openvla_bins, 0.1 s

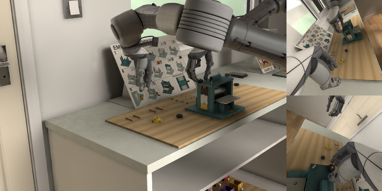R 226 -72 1475, 4 95 30, -95 13 -27, 29, tips 15 28 134, 25 74 135, 7 73 136, -11 45 66. L 2 -34 1228, 3 96 29, -27 29 -92, 29, tips 15 -28 134, 25 -74 135, 7 -74 135, -12 -74 131. Base. Camera 1281, -3 -96 -29

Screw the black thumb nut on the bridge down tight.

128 129 128 127 99 119 71 128 128 128 128 128 128 128 128 128 128 128 128 128 128 128 128 128 128 72 128 128 128 128 128 128 128 128 128 128 128 128 128 128 128
